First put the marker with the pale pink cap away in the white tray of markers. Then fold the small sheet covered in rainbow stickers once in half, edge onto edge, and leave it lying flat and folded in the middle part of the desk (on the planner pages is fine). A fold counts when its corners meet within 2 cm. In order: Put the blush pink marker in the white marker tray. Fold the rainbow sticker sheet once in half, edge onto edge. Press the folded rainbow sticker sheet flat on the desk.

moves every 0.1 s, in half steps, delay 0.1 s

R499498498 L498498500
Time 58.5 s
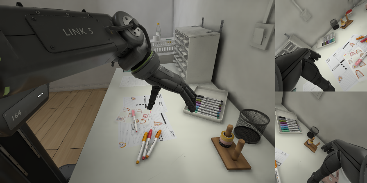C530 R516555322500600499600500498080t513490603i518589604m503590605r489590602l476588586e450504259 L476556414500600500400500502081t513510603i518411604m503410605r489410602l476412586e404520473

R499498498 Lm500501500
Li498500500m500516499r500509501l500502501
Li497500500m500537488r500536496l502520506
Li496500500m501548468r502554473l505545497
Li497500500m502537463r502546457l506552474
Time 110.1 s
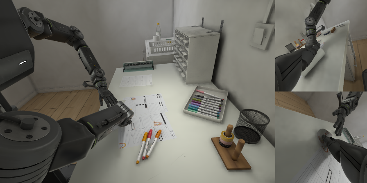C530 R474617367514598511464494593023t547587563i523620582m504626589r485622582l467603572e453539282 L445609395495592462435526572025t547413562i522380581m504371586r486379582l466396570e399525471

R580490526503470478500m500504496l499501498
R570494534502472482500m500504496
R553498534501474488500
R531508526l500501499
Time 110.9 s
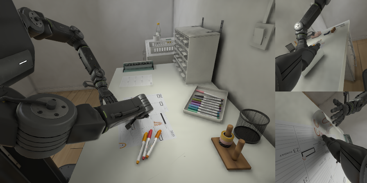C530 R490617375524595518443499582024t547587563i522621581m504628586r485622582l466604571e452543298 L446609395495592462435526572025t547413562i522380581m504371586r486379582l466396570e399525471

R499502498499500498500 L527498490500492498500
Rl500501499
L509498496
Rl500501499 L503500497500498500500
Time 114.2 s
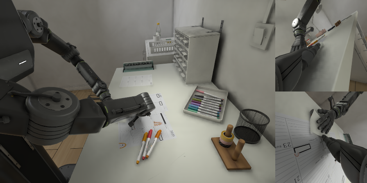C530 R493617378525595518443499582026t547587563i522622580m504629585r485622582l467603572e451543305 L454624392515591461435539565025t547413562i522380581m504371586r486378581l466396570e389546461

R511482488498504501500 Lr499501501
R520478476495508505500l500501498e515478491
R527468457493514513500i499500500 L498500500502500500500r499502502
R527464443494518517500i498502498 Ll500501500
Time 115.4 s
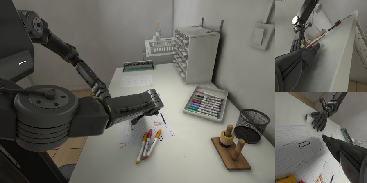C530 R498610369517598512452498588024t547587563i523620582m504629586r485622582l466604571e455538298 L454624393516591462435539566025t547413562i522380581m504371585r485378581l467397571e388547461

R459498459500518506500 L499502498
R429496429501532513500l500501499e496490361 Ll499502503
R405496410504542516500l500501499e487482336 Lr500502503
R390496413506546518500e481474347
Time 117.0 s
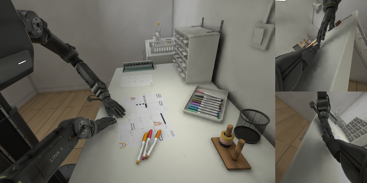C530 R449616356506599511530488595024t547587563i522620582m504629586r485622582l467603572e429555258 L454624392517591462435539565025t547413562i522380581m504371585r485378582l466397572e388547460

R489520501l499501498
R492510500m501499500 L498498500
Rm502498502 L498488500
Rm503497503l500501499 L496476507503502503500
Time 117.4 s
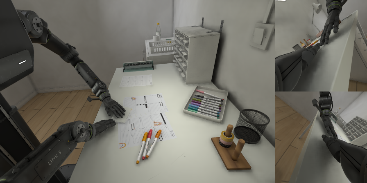C530 R447619356506599511531487594025t547587563i522620582m502631584r485622582l466603571e426558259 L454624392516591462435539565025t547413562i522380581m504371585r485378582l466397572e388547461

Rl500501499 L492466523512510503500r500502501
Rm503497504 L487460542520518503500r500499499l500500499
Rm502496504l500501499 L484460554526522502500l500499498
Rm502496505 L483464560528524503500r500498498l500498498
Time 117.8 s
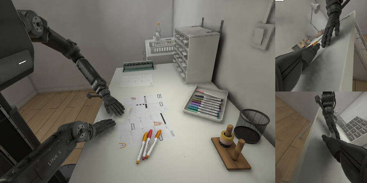C530 R447620356507599511531487594025t547587563i522620582m504631583r485622582l466604571e426558259 L453620395514593466438535570025t547413562i522380581m504371585r486381584l466399573e391540465

L485472560529524501500l500499499
Rm501495505 L487482559529526499500
Rm501495506 L490490555530526497500
Rm501495506 L492498549526524496500l500499500
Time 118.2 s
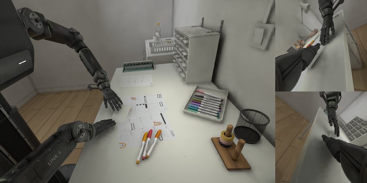C530 R447620356507599512531487594025t547587563i522620582m504630584r485622582l466604570e426558258 L451615405510597479447523582025t547413562i522380581m504371585r486379582l466397572e399526471

Rm501495506 L491512535
L491524520
Rm501494506 L487532509
L487528503l500499499
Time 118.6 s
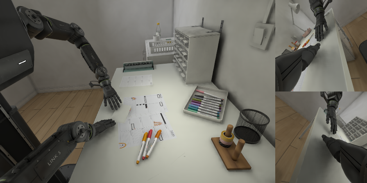C530 R447619356507599512531487594025t547587563i522620582m504630584r485622582l466604570e426558258 L450617411510599488456515589025t547413562i522380581m504371585r486379582l466396571e401522472

Rm501494507 L489518501
Rm500494507 L494510500502500500500
hold
hold
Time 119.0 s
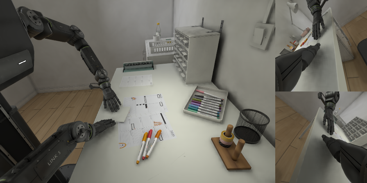C530 R447619356507599512531487594025t547587563i522620582m504630585r485622582l466604570e426558258 L449620412510599489457515589026t547413562i522380581m503370584r486379582l466396570e400524471

Rm500493507 Lm501502503
Lm501503504
R496498501498504501500 L498496500
R489488503498516501500 L498484500m501504505
R479480517498528501500 L499476512
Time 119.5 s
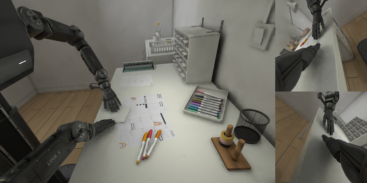C530 R447619357507599512531487594024t547587563i522620582m504629586r485622582l466604570e426558258 L449620412510599489457515589026t547413562i522380581m503370584r486379582l466396570e400525471

R473482543498538501500 L502480542m501503504
R473492559498540500500 L503492561m500500501
R481510553498530500500m500499500e460548562 L503510554m500499498
R489520534m500501499 L503520536m500498497
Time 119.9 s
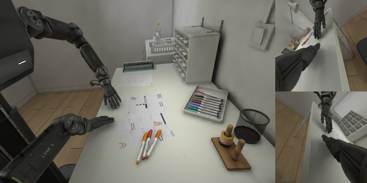C530 R443617363508599510548488587022t547587563i522620582m504623591r485622582l466604570e418565263 L449618418510599489457514589024t547413562i522380581m504372588r486379582l466396570e399521472

R496518516m500502499 L502518517m500498498
R496508507500508500500m500500501 L501506504m500498497
R489492510500516500500m501498502 L498490501m499499498
R477480511498528501500m501498502 L494478500m499499498
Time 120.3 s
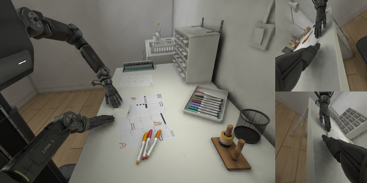C530 R443619366509599510554487583025t547587563i522620582m503629585r485622582l466604570e415568268 L450620421510599489457514589025t547413562i522380581m504370585r486379582l466396570e398522472

R455476507498538501500m500498502 L481476503
R437482503498546500500 L468480504m500499498
R426492500500550500500m500501499 L457490506
R430498501500546498500 L461498507
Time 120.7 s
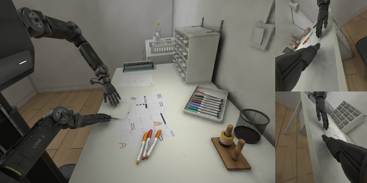C530 R436616367510599507569488571024t547587563i522620582m504627588r485622582l466604570e406573272 L447617422510599489457514589024t547413562i522380581m503372587r486379582l466396570e397519473

R452500500 L472502505
Rm500501499e469508515 L485502502
R490500500
R496500499500502500500
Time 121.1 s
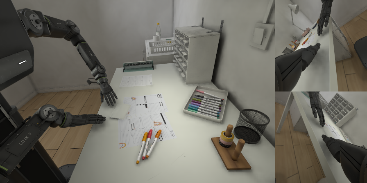C530 R429616367512599505580488559024t547587563i522620582m504629586r485622582l466604570e394576276 L443617423510599489457514589024t547413562i522380581m503373588r486379582l466396570e395517474

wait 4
R499500498
hold
hold
R501502527 L502500523
R506506551500502500500 L508504543
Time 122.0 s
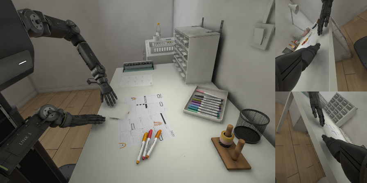C530 R429616367511599505580488558024t547587563i522620582m504629586r485622582l466604570e393576276 L443617423510599489457514589024t547413562i522380581m503373588r486379582l466396570e395517474

R508510551 L510510544
R511514532 L512514526
R515512506 L516512504
R523506491 L523506489
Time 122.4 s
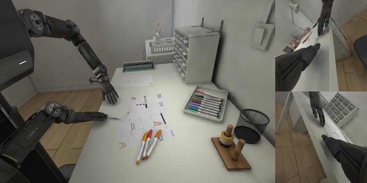C530 R430618374511599505581488558024t547587563i522620582m504629586r485622582l466604570e394577283 L444618428510599489457514589024t547413562i522380581m503373588r486379582l466396570e395517474

R533502482e526494488 L533500484
R540500479e531492483 L540500479
R550500473 L550500473
R557500471m500501499 L557500471
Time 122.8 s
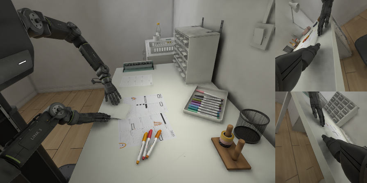C530 R435619372511599505581488558024t547587563i522620582m504629586r485622582l466604570e397577282 L448619427510599489457514589024t547413562i522380581m503373588r486379582l466396570e397520473

R564500468 L562498466m500498497
R566498467m500499500 L564498467m500498496
R564498467m499500500 L564498467m500498496
R562498468 L562498468m500498496
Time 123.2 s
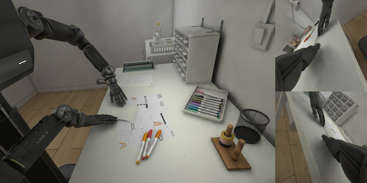C530 R444619368511599505581488558025t547587563i522620582m504630585r485622582l466604570e402575278 L458619422510599489457514589024t547413562i522380581m504372587r486379582l466396570e402524471

R555500468m499499501 L557498471m500498496
R550498473m500499501 L549498475m500499495
R533498482 L533498482500500498500m500498495
Rm500499501 Lm500499498
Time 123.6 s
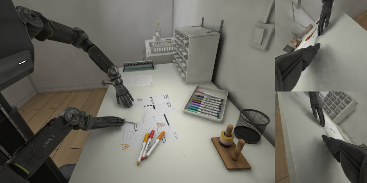C530 R453619364511599505581488558025t547587563i522620582m503630585r485622582l466604570e407573275 L467619417509599489457514589025t547413562i522380581m504371586r486379582l466396570e408528468

Lm500501502
hold
Rm500499501 L500498498m500501502
hold
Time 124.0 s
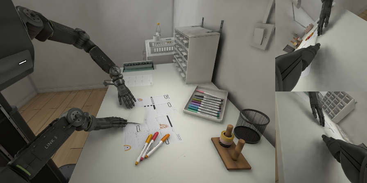C530 R456619362511599505581488558025t547587563i522620582m504629585r485622582l466604570e408573274 L469619416510599489457514589025t547413562i522380581m504371585r486379582l466396570e409529468

R499498498m500499501 L498496500
R496488499 L496490507
R496478499e509498496 L496486517
R507478498e517494496 L506488534
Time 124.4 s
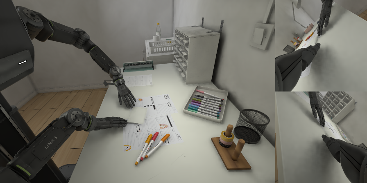C530 R456618362511599505581488558024t547587563i522620582m504629586r485622582l466604570e408573274 L469619417510599489457514589025t547413562i522380581m504371585r486379582l466396570e409529468

R519486497 L517494548
R522506495m500501500 L518506542
R514524495 L512518526
R505526497 L501518511
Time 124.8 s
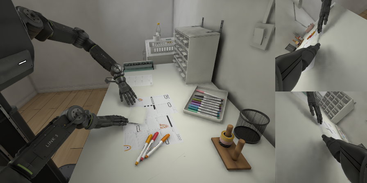C530 R458616362511599505581488558024t547587563i522620582m504629586r485622582l466604570e411572274 L471618423510599489457514589025t547413562i522380581m504371585r486379582l466396570e408528468

L495510505
Rm500500499 L482502508
L470502511
Rm500498502 L461500515m500502502
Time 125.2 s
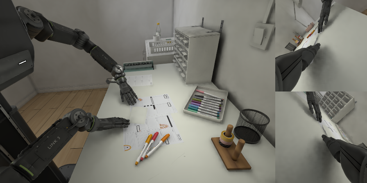C530 R458619362512599505581487558025t547587563i522620582m504631583r485622582l466604570e410572274 L471620424510599489457515589026t547413562i522380581m504370584r486379582l466396570e408530468

R498500500m500497504 L461498515
R499492498m500496504 L470492511
R499482498m500496505 L482486506m501503503
R499466498m500496504 L492470500
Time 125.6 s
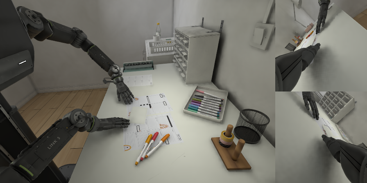C530 R458619362512599505581487558025t547587563i522620581m504631583r485622582l466604570e410572274 L466620427510599489457514589025t547413562i522380581m503370585r486379582l466396570e404527469

R498456500m500497503 L496456499m500501501
R498462500m500501500 L497460497m500499499
R498476500m500502498
Lm500499499
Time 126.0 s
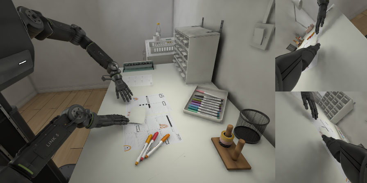C530 R458614362511599505581488558023t547587563i522620581m504627588r485622582l466604570e411572274 L465615427510599489457514589024t547413562i522380581m504372587r486379582l466396570e403523471

hold
hold
Rm500499500
R500498500 L504498493
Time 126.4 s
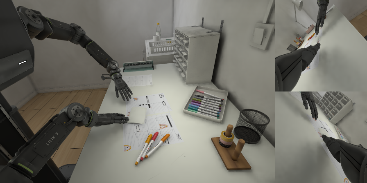C530 R458613362511599505581488558023t547587563i522620581m504626589r485622582l466604570e411571274 L465614427510599489457514589025t547413562i522380581m504371586r486379582l466396570e403522471

R505504512m500503496 L524502461
R510510525 L545506429
R510520527 L542516424
R507528522 L527522441
